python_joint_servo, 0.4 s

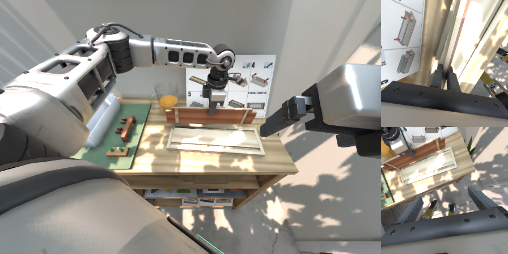R joints -37 147 77 133 -69 69 -104, 314 -58 318, 38 14 -91, 34 -94 0, 110. L joints 94 34 -100 85 -86 85 -7, 497 166 129, -3 3 -100, -85 -52 1, 12. Torso joints 458. Base. Head 30 48. Camera 109 39 480, 58 34 -74, 50 -87 0
right.servo_j([-0.653, 2.564, 1.338, 2.315, -1.211, 1.196, -1.822])
right.gripper.move(0.110)
left.servo_j([1.635, 0.585, -1.747, 1.487, -1.499, 1.476, -0.130])
left.gripper.move(0.012)
torso.move(0.458)
base.move(0.000, 0.000, 0.000)
head.move(0.525, 0.838)

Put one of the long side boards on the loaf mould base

right.servo_j([-0.653, 2.563, 1.338, 2.317, -1.211, 1.195, -1.821])
left.servo_j([1.571, 0.494, -1.758, 1.388, -1.537, 1.421, -0.237])
left.gripper.move(0.000)
